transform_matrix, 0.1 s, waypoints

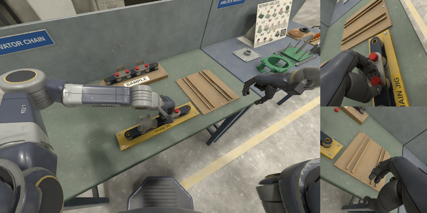R 432 -370 1043, 0 0 -100, 90 43 0, 37, tips 15 21 124, 23 72 125, 6 73 125, -10 40 66, -22 39 59. L 423 -27 917, -1 4 -100, -69 72 4, 13, tips 15 -33 124, 24 -60 124, 6 -61 124, -10 -43 56, -22 -42 51. Base. Head 0 54. Camera 103 -1 1436, 58 0 -81, 0 -100 0
right matrix: -0.432 0.902 0.001 0.432 0.902 0.432 -0.001 -0.370 -0.001 0.001 -1.000 1.043; gripper: 0.037; thumb: 0.015 0.021 0.124; index: 0.023 0.072 0.125; middle: 0.006 0.073 0.125; ring: -0.010 0.040 0.066; little: -0.022 0.039 0.059
left matrix: -0.724 -0.690 -0.014 0.423 -0.690 0.723 0.036 -0.027 -0.015 0.035 -0.999 0.917; gripper: 0.013; thumb: 0.015 -0.033 0.124; index: 0.024 -0.060 0.124; middle: 0.006 -0.061 0.124; ring: -0.010 -0.043 0.056; little: -0.022 -0.042 0.051
base: 0.000 0.000 0.000
head: 0.000 0.948

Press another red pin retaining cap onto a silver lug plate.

right matrix: -0.432 0.902 0.000 0.433 0.902 0.432 -0.001 -0.370 -0.001 0.000 -1.000 1.042; gripper: 0.036; index: 0.024 0.073 0.125; little: -0.021 0.040 0.059
left matrix: -0.725 -0.689 -0.021 0.422 -0.689 0.723 0.044 -0.027 -0.015 0.046 -0.999 0.917; gripper: 0.000; thumb: 0.017 -0.055 0.116; index: 0.022 -0.052 0.122; middle: 0.005 -0.053 0.121; ring: -0.010 -0.042 0.056; little: -0.021 -0.041 0.051
head: 0.011 0.941
